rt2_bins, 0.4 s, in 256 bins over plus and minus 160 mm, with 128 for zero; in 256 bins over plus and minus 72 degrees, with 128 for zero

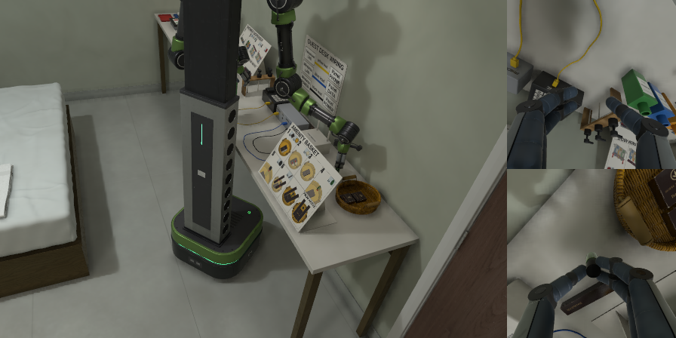R 113 -601 80, 0 -2 -100, -96 -29 1, 11, tips 0 -14 145, 12 15 146, -12 13 146. L 407 127 173, 41 -12 -91, 15 99 -6, 41, tips 0 30 145, 12 -28 146, -12 -28 146. Base. Camera -1458 -892 1208, 71 34 -62, 48 -87 8

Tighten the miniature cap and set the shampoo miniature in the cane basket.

0 153 145 163 90 149 147 255 128 128 128 128 128 128 128 128 128 121 115 125 97 138 169 147 128 129 128 128 126 128 128 126 128 128 128 128
